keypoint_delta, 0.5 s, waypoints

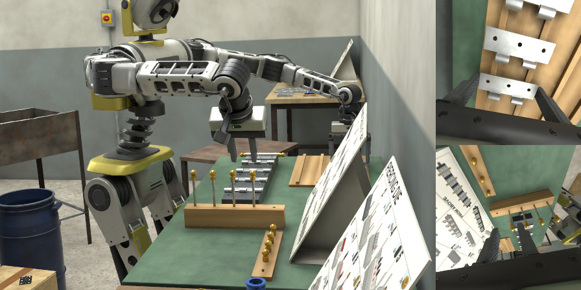R 41 306 1256, 10 85 52, -98 0 19, 33. L 399 486 1878, 0 100 0, -98 0 20, 100. Base. Camera 511, -1 22 98, 100 5 0

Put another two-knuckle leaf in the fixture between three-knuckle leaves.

R500500500500500500500500500 L481450495510499499492499502 B500500500
